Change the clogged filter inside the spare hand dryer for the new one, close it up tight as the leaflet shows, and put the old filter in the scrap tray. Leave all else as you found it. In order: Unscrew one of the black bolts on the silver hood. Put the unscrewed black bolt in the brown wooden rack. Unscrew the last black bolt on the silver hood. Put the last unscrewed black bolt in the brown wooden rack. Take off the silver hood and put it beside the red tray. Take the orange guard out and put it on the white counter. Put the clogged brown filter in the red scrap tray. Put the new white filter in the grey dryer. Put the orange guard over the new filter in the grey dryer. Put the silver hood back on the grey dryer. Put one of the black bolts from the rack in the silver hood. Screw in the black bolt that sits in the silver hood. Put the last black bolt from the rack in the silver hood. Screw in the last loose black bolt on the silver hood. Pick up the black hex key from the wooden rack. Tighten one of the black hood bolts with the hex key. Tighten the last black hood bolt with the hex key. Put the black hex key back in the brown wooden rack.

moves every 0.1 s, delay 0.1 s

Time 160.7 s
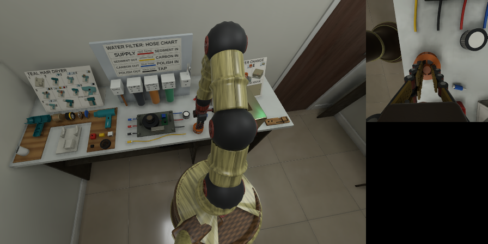C559 R530734385500600499483501599020e532565351 E468559

hold
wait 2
R500499499500500500524
hold
hold
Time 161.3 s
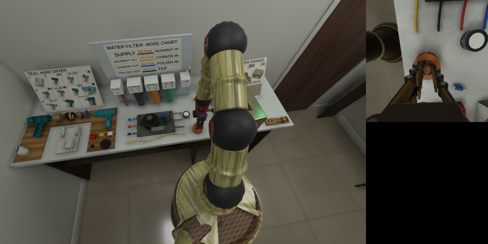C559 R529734385500600499483501599020e532565351 E468559

hold
hold
hold
hold
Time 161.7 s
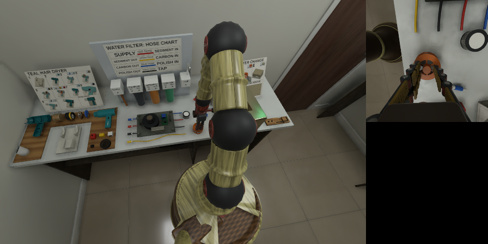C559 R529734385500600499483501599036e532565351 E468559

hold
R499496498
R500492499
R497485499
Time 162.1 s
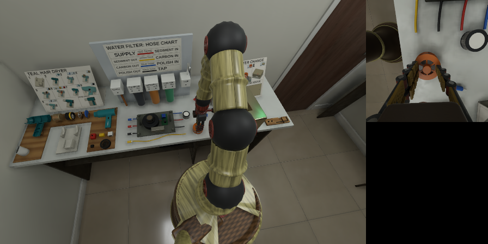C559 R529734385500600499483501599044e532565350 E468559

R493477499
R485470501500500500532
R477465502
R466466504500500500500
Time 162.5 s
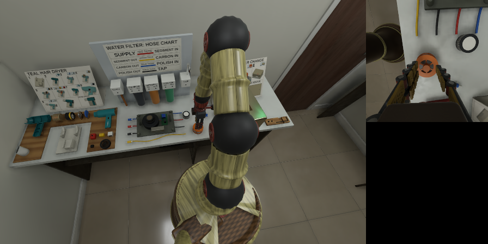C559 R526726385500600500483500599044e530558344 E468559

R457470506
R450477507
R445484507
R441491508
